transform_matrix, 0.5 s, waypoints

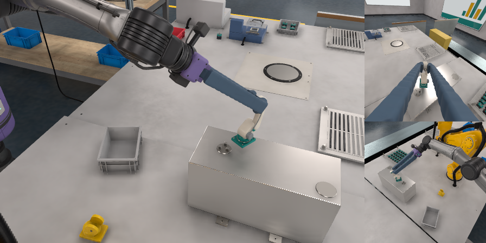R 1177 74 406, 46 62 -64, 80 -60 -1, 18. Camera 1256 -675 912, -28 73 -63, 93 37 0
matrix: 0.388 0.796 0.464 1.177 0.503 -0.605 0.617 0.074 0.772 -0.006 -0.635 0.406; gripper: 0.018

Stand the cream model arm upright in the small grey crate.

matrix: 0.425 0.747 0.511 0.981 0.470 -0.664 0.581 0.081 0.774 -0.007 -0.633 0.426; gripper: 0.000
